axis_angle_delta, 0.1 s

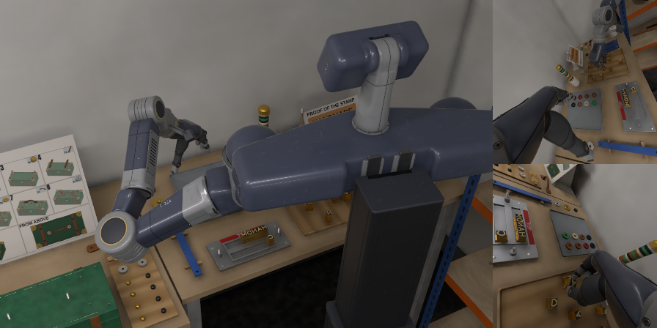R 455 -27 888, 1 0 -100, 56 83 0, 2, tips 15 35 124, 16 60 125, 6 44 66, -10 41 58, -21 41 53. L 403 301 1106, 0 0 -100, -63 78 0, 96, tips 15 12 123, 21 -106 124, 4 -106 125, -13 -107 122, -28 -104 102. Base. Camera -804 438 2147, 73 -17 -66, -23 -97 0

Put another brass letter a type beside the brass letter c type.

right position: -2.5 2.6 0.6; rotation: 0.00 0.02 1.00 21.9; gripper: 0.0; thumb: 0.1 1.3 -0.4; index: 0.2 -1.4 -0.5; middle: 0.0 0.0 -0.3; ring: 0.0 0.0 -0.1; little: 0.0 0.0 -0.1
left position: 0.0 0.0 0.0
base: 0.0 0.0 0.0
